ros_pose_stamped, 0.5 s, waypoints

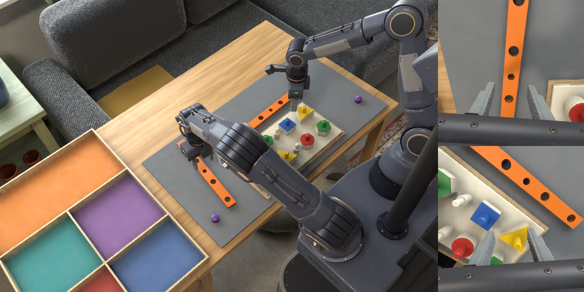R 469 -108 113, 0 0 -100, 68 -73 0, 50. L 517 267 81, 0 0 -100, -11 -99 0, 50. Base. Camera -159 672 1233, 48 -34 -81, -65 -75 -7
right_pose: {position: {x: 0.4694, y: -0.1082, z: 0.1131}, orientation: {x: -0.930, y: -0.367, z: 0.002, w: 0.001}}
right_gripper: {position: 0.0499}
left_pose: {position: {x: 0.5168, y: 0.2671, z: 0.0814}, orientation: {x: 0.999, y: -0.054, z: -0.001, w: 0.002}}
left_gripper: {position: 0.0499}
base: {forward: 0.0000, left: 0.0000, turn_left: 0.000}

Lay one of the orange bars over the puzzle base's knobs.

right_pose: {position: {x: 0.5387, y: -0.0878, z: 0.1060}, orientation: {x: -0.786, y: -0.618, z: 0.001, w: 0.000}}
left_pose: {position: {x: 0.5167, y: 0.2672, z: 0.0815}, orientation: {x: 0.999, y: -0.054, z: -0.001, w: 0.002}}
base: {forward: 0.0001, left: 0.0000, turn_left: 0.000}
